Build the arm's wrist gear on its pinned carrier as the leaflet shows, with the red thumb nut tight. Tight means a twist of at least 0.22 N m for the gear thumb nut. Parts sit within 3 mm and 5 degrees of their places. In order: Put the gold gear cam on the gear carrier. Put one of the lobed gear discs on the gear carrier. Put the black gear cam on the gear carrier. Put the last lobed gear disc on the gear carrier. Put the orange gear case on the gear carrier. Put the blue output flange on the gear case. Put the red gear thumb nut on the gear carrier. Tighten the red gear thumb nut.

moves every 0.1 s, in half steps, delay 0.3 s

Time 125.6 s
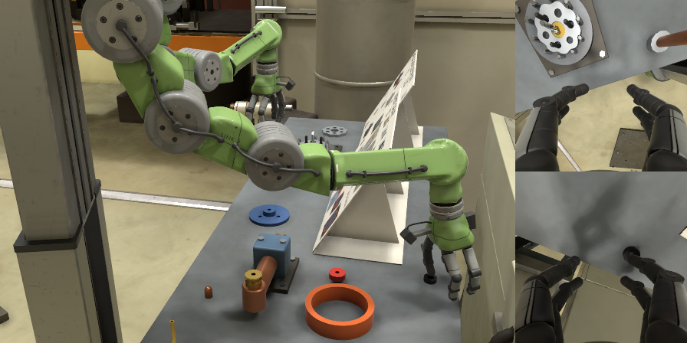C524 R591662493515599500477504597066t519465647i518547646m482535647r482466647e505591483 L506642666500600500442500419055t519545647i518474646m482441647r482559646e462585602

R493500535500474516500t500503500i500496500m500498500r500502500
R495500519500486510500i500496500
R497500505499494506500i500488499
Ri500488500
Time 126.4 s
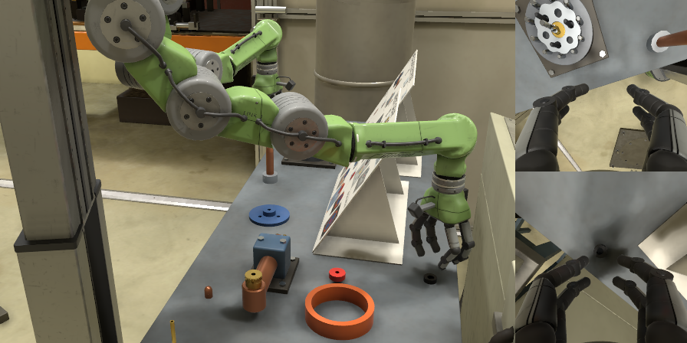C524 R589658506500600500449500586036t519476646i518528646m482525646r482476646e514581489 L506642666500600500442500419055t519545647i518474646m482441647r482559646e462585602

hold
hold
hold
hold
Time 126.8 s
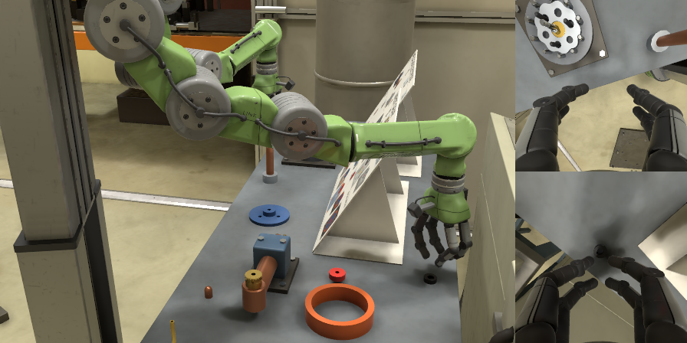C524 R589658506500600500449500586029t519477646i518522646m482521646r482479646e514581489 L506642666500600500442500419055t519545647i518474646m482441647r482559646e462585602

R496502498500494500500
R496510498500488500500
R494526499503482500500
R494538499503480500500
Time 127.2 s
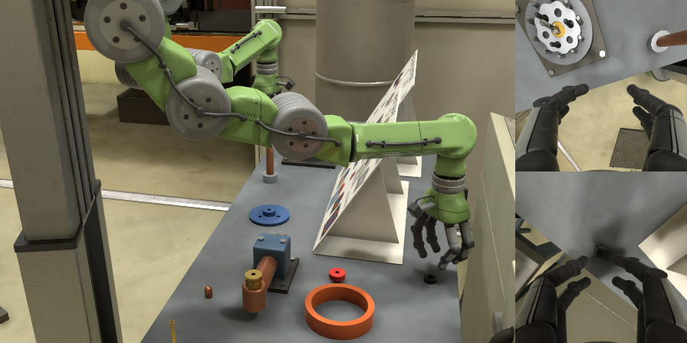C524 R589658506500600500448500585034t519475647i518525647m482525646r482476646e514581489 L506642666500600500442500419055t519545647i518474646m482441647r482559646e462585602

R496542498500486500500
R497534497499492498500
R497522497
R496510498
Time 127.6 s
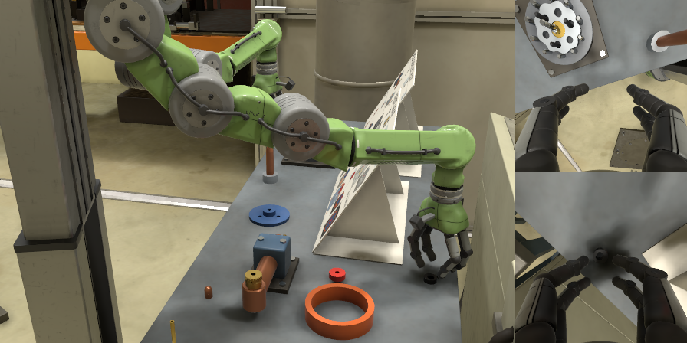C524 R588666506500600500438499579034t519475647i518525647m482525646r482475646e516582490 L506642666500600500442500419055t519545647i518474646m482441647r482559646e462585602

R496504498
hold
hold
hold
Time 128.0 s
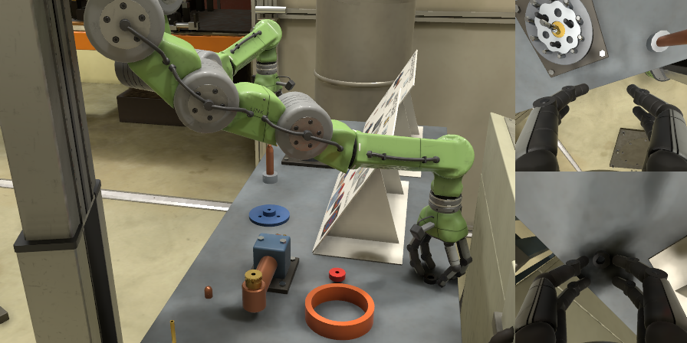C524 R588668506500600500437500578033t519475647i518524646m482525646r482475646e516581490 L505642666500600500442500419055t519545647i518474646m482441647r482559646e462585602

Ri500501500
Ri500502501
Rm500501501
hold
Rt499500500
Rt500503499i500498500m500498500r500502500
Rt500505500i500495500m500495500r500504500
R493502498t500505500r500504500
R495504497t500504500i500495500m500495500r500504500
Rt500504500i500496500m500496500r500504500
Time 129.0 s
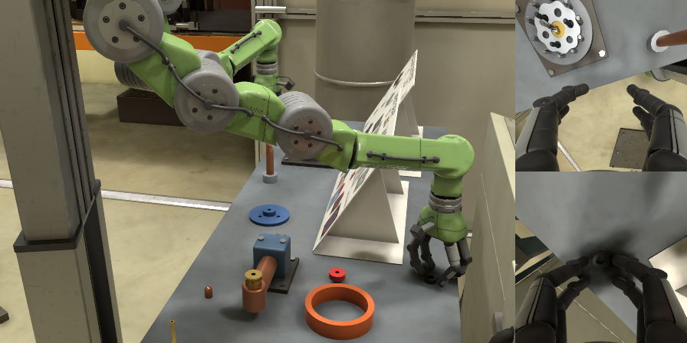C524 R588668506500600500437500577031t518477646i518524646m482524647r482476646e516581490 L506642666500600500442500419055t519545647i518474646m482441647r482559646e462585602

Rt500503499i500496499m500496499r500504499
Rt500506498i500491497m500493497r500507497
Ri500490497m500492497r500507497
Rt500507498i500489497m500493498r500506498
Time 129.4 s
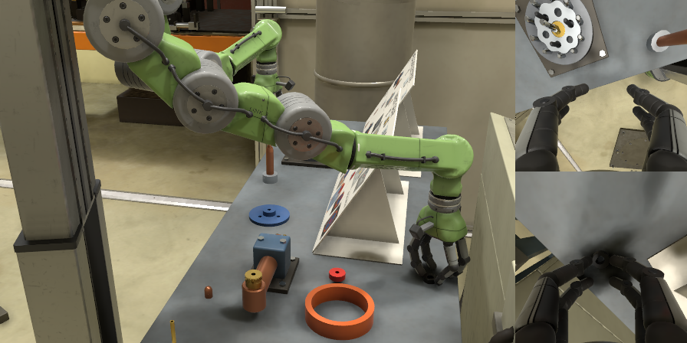C524 R588668506500600500437500578023t518481647i518520647m482518646r482481646e516582490 L506642666500600500442500418055t519545647i518474646m482441647r482559646e462585602

Ri500490497m500496499
hold
L499496496t500505499i500475500m500508499r500491500
R495496497 L502488490500504500500t500508499i500473500m500506499r500494500
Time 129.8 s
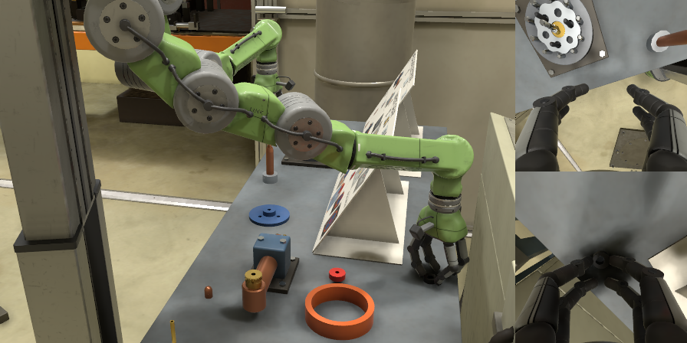C524 R588668506500600500437500578021t518482646i518519646m482510643r482489643e516582490 L506642666500600500442500419055t519545647i518474646m482441647r482559646e462585602

R492486496 L506476479500510500500i500478500m500504500
R484460493 L519454451500522500500
R467436488 L529438422500534500500
R435420481 L539446400500546500500
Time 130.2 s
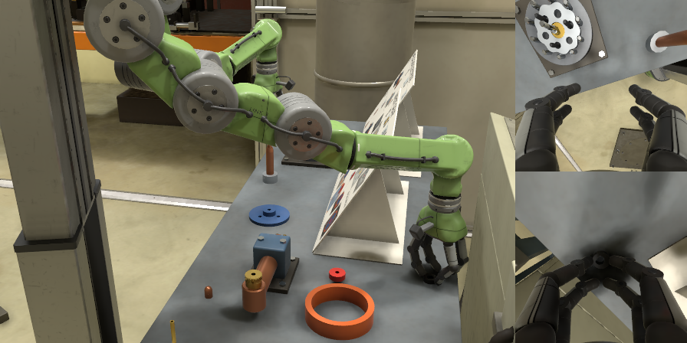C524 R588668506500600500437500578021t518482646i518519646m482509643r482490643e515583490 L506641665500600500440500420082t519551646i518453647m482447646r482554646e462584601

R406414474e454520489 L543464389498552501500e498504457
R385412471 L542484395497548500500
R375412471 L540496410497542500500
R367416475500506503500 L531502430497534500500
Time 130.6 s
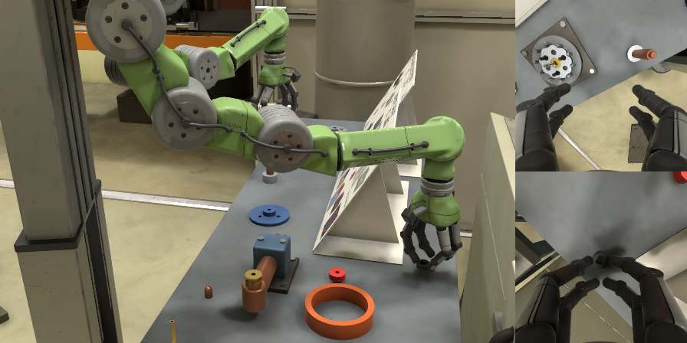C524 R578654504501600500437501578021t518482646i518519646m482509643r482490643e500589486 L514630648500600501421500439089t519553646i518447647m482447647r482554646e461582591

R371414485499514506500 L520500452497524500500
R380424512499530506500 L511500473500514500500
R393438540499546506500 L504500486500506500500
R410462567501558504500 L501500494
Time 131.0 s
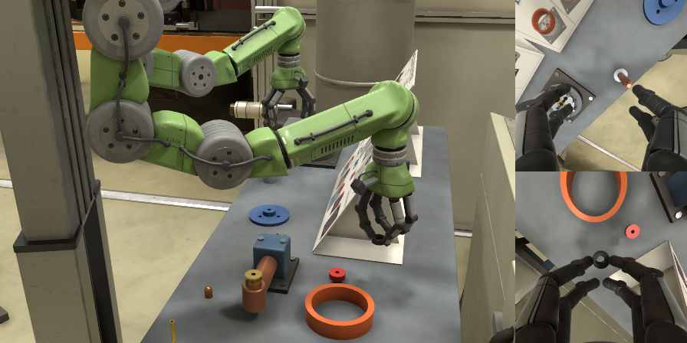C524 R552636498502600500439501579021t518482646i518519646m482509643r482490643e475590481 L521629631500600500407500463089t519553646i518447647m482447647r482554646e460583586

R429482587501562504500
R461496594501554504500
R492502590500542503500
R507514575500526503500
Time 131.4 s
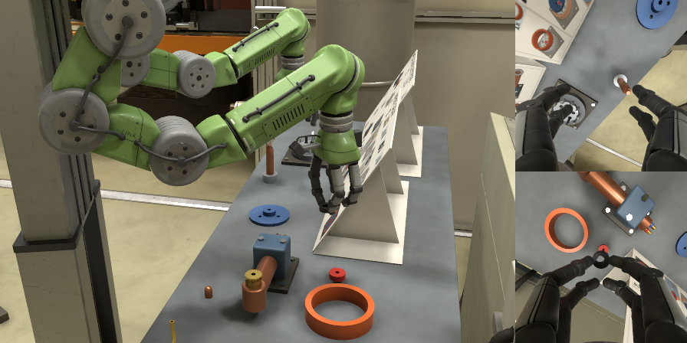C524 R531624508502600501470500595021t518482646i518519646m482509643r482490643e463589481 L522629628500600500405500467089t519553646i518447647m482447647r482554646e460583585

R510526556501514502500
R501536533
R492538515
R490530503
